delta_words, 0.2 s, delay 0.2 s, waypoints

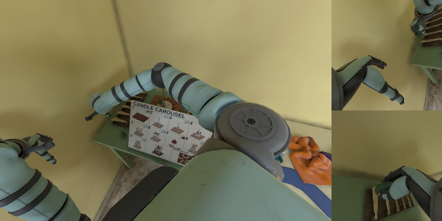R -329 525 395, 0 100 0, -58 0 81, 17, tips 12 24 104, 20 54 106, 5 55 105. L -398 403 141, 0 100 0, 66 0 -75, 81, tips 13 10 103, 18 -89 104, 3 -90 105. Base. Head -41 49. Camera 667, 2 77 64, 100 -3 0

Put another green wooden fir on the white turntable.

R right 59 up 25 away 80 tipaway 0 close 15t501504499i500497499m500499500 L right 0 tipaway 0 B500500500
